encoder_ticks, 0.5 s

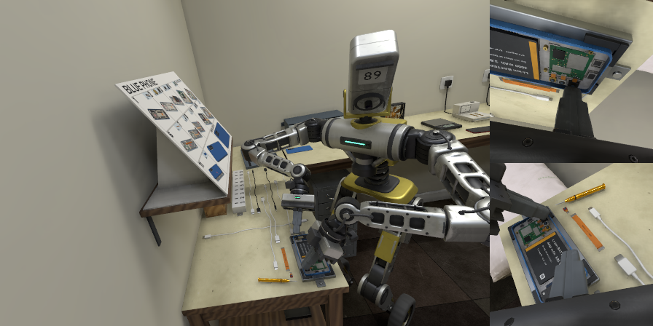R joints 81 38 -97 129 -153 64 76, 441 -18 56, 67 41 -62, 52 -85 0, 0. L joints 77 41 -84 107 62 -60 -147, 516 80 34, 46 -35 -82, 60 80 -1, 0. Torso joints 324. Base. Camera 899 425 612, -51 -75 -41, -77 62 -17
2971,2478,940,3517,302,2780,2907,0,2925,2520,1092,3263,2755,1369,375,0,324,0,0,2048

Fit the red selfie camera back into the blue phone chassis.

2972,2478,940,3518,302,2780,2907,0,2977,2439,1099,3201,2792,1218,505,14,324,0,0,2048
